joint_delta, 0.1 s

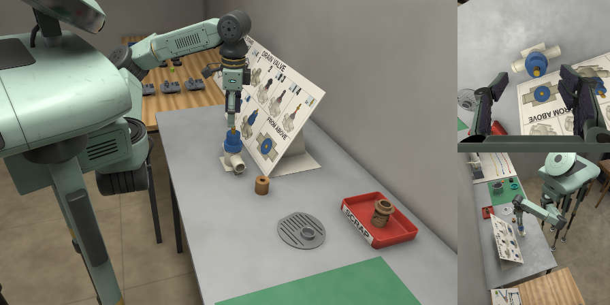R joints -68 108 55 116 56 110 161, 570 27 180, 0 0 -100, 65 76 0, 80. Torso joints 582. Base. Camera 58 -619 611, 51 65 -56, 80 -60 2

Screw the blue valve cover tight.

R477518450516447516475500 T501 B500500500
